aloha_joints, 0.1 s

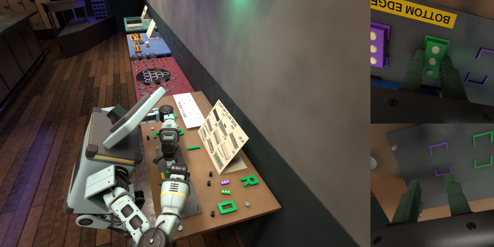R joints 140 69 -100 136 102 -92 67, 358 -282 90, -1 -1 -100, 0 100 -1, 33. L joints 119 6 -90 111 89 -90 105, 354 -49 25, -1 0 -100, 0 100 0, 23. Torso joints 360. Base. Camera 248 -839 1018, 20 76 -62, 96 -27 -2
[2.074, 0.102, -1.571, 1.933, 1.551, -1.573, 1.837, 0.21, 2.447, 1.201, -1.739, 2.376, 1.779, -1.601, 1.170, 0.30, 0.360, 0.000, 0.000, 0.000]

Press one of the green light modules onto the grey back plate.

[2.075, 0.099, -1.572, 1.929, 1.554, -1.576, 1.835, 0.00, 2.447, 1.201, -1.739, 2.376, 1.779, -1.601, 1.170, 0.30, 0.360, 0.000, 0.000, 0.000]
